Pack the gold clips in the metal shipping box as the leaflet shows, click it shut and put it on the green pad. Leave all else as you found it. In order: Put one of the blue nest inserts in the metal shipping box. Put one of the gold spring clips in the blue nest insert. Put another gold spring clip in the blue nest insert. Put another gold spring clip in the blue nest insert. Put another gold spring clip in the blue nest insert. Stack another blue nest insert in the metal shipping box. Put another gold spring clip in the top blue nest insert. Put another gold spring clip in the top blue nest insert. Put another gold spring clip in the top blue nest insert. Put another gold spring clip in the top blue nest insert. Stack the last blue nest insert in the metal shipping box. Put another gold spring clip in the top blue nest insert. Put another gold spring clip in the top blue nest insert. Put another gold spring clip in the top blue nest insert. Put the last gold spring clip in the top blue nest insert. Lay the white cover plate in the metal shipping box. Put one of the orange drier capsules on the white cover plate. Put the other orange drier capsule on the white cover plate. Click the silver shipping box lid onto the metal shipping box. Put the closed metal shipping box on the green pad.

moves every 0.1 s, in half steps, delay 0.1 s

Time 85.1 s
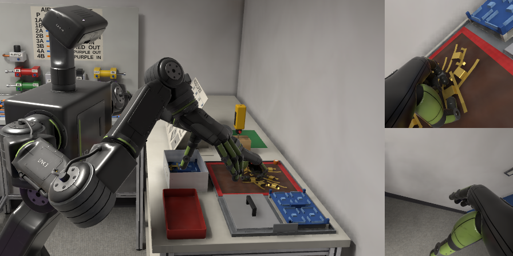C519 R513598468500600500597500476096t515488623i521606624m504606625r487607622l472604602e456591418 L568687640515599499401515497014t518474606i518432608m506457574r490460566l478461559e465622656

hold
hold
L498496499502498501500t500495500i500505500
hold
L498496499500500500500i500505500
Li501505500
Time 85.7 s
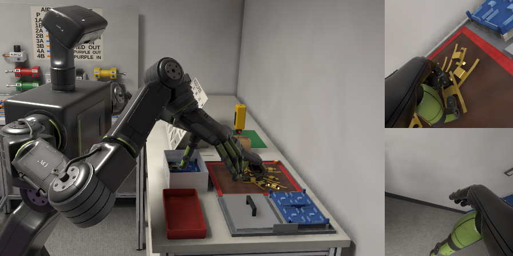C519 R513598468500600500597500476096t515488623i521606624m504606625r487607622l472604602e456591418 L568687640514599500401514497008t518470606i518436608m506457574r490460566l478461559e465622656

Lt500499500i501505500
Lt500498500i501505500
Lt500499500i500501500
Lt500499499i500502499m500500499r500500499
Lm500500497r500500497l501499498
Lt500498499i500504498
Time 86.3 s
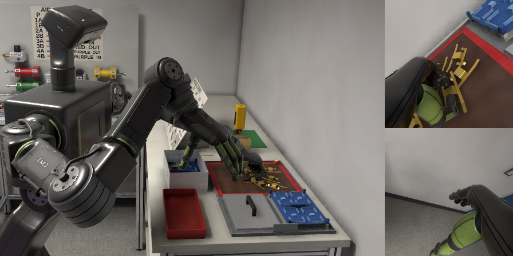C519 R513598468500600500597500476096t515488623i521606624m504606625r487607622l472604602e456591418 L568687640514599500401514497004t518468606i518441608m506457573r490460565l478461559e465622656

L496494498m500500497r500500497l501500497
L496492498m500500497r500499498l500500498
L498488499
L499474497
L493458496499496502500r499499499
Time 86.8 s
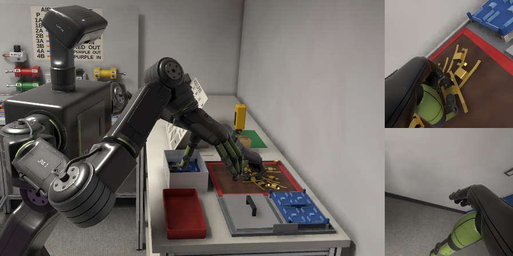C519 R513598468500600500597500476096t515488623i521606624m504606625r487607622l472604602e456591418 L568684640514599500401514497004t518468606i518441608m506456569r491459562l479460556e465620656

L467446494492478507500
L437440491484456514500
L413446488477436517500
L401456486476424519500
L395462485480420517500
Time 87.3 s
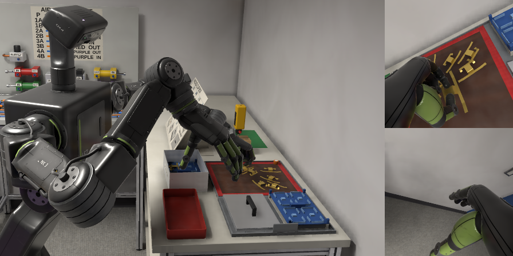C519 R513598468500600500597500476096t515488623i521606624m504606625r487607622l472604602e456591418 L547670637505599487416497446004t518468606i518441608m506457569r490459561l479460556e458603663

L393464484485416512500
L391466483489414508500
L389472482494414503500
L388480481498414499500
L392490481502416496500
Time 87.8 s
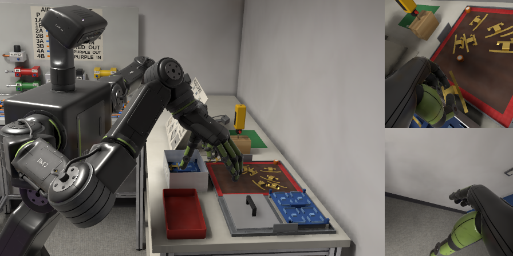C519 R513598468500600500597500476096t515488623i521606624m504606625r487607622l472604602e456591418 L521663632514598486473490404004t518468606i518441608m506457569r490459561l479460556e455586663

L411512480506426494500
L435536477507442495500
L471552478505468498500
L500556482503488499500
L505546491
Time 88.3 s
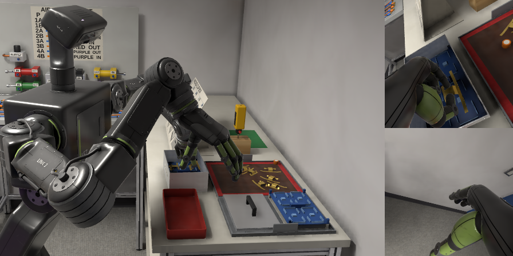C519 R513598468500600500597500476096t515488623i521606624m504606625r487607622l472604602e456591418 L509673628522598498516494401004t518468606i518441608m506457569r490459561l479460556e458609662

L499530497500500500500
L496514498
hold
L498498499
hold
L498500499
